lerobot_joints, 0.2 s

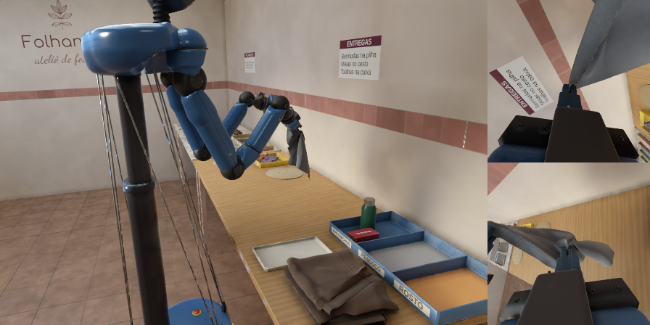R joints -15 18 121 19 -93 19, 580 -5 408, 57 49 -65, 24 -86 -44, 3. L joints -13 12 132 -11 -71 -118, 613 132 494, 96 -4 -28, -21 59 -78, 2. Torso joints 808. Base. Camera -116 -1397 720, 29 92 -28, 95 -31 -4
{"right_j1.pos": -15.2, "right_j2.pos": 18.4, "right_j3.pos": 120.7, "right_j4.pos": 19.0, "right_j5.pos": -92.7, "right_j6.pos": 19.3, "right_grip.pos": 3, "left_j1.pos": -13.2, "left_j2.pos": 11.7, "left_j3.pos": 132.0, "left_j4.pos": -11.1, "left_j5.pos": -70.7, "left_j6.pos": -118.5, "left_grip.pos": 2, "t1.pos": 808.0, "forward.pos": 0.0, "left.pos": 0.0, "turn_left.pos": 0.0}

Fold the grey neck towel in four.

{"right_j1.pos": -15.4, "right_j2.pos": 17.4, "right_j3.pos": 121.2, "right_j4.pos": 18.6, "right_j5.pos": -90.5, "right_j6.pos": 17.0, "right_grip.pos": 6, "left_j1.pos": -16.1, "left_j2.pos": 13.4, "left_j3.pos": 131.1, "left_j4.pos": -16.7, "left_j5.pos": -71.0, "left_j6.pos": -123.3, "left_grip.pos": 0, "t1.pos": 808.0, "forward.pos": 0.0, "left.pos": -0.1, "turn_left.pos": 0.0}
